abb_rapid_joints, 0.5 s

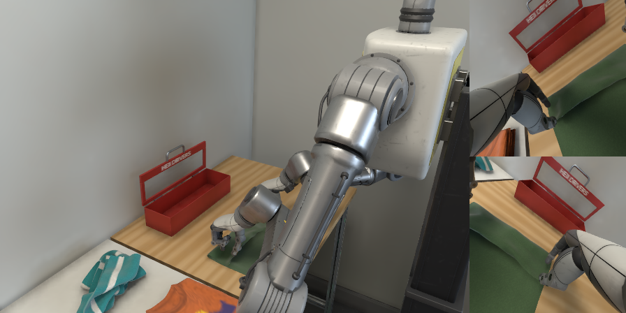R joints 1 21 -59 114 -21 -79 64, 410 -74 847, 0 0 -100, 100 0 0, 12, tips 15 31 134, 16 71 135, 7 47 80, -11 44 71. L joints 6 39 -64 119 -15 -74 75, 415 154 848, 0 0 -100, -100 0 0, 12, tips 15 -31 134, 16 -71 136, 7 -47 80, -11 -43 71. Torso joints 892. Base. Camera -85 913 1570, 49 -77 -42, -84 -54 1
T_ROB_R: MoveAbsJ [0.9,21.3,-59.0,114.0,-21.3,-78.6,64.0], vmax, fine, tool0;
T_ROB_R: g_MoveTo 12.2;
T_ROB_R: Set_thumb [15.3,30.7,134.0];
T_ROB_R: Set_index [16.1,71.3,135.3];
T_ROB_R: Set_middle [7.2,46.8,79.8];
T_ROB_R: Set_ring [-10.6,43.5,71.2];
T_ROB_L: MoveAbsJ [6.1,38.7,-64.2,119.3,-14.7,-73.9,75.3], vmax, fine, tool0;
T_ROB_L: g_MoveTo 11.7;
T_ROB_L: Set_thumb [15.3,-30.9,134.0];
T_ROB_L: Set_index [16.3,-70.9,135.6];
T_ROB_L: Set_middle [7.1,-46.7,79.8];
T_ROB_L: Set_ring [-11.0,-43.1,71.2];
Set_torso [892.1];
Set_base [0.0,0.0,0.0];

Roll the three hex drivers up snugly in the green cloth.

T_ROB_R: MoveAbsJ [-7.5,24.0,-65.4,122.4,-30.9,-81.9,66.0], vmax, fine, tool0;
T_ROB_R: g_MoveTo 12.7;
T_ROB_R: Set_thumb [15.3,30.4,134.3];
T_ROB_R: Set_index [15.9,71.1,135.3];
T_ROB_R: Set_middle [7.1,47.0,79.8];
T_ROB_R: Set_ring [-10.6,43.2,71.1];
T_ROB_L: MoveAbsJ [-3.8,41.5,-68.6,127.9,-26.0,-76.9,77.5], vmax, fine, tool0;
T_ROB_L: g_MoveTo 12.0;
T_ROB_L: Set_thumb [15.3,-30.5,134.4];
T_ROB_L: Set_index [16.2,-70.5,135.5];
T_ROB_L: Set_middle [7.0,-46.7,80.2];
T_ROB_L: Set_ring [-11.0,-43.1,71.3];
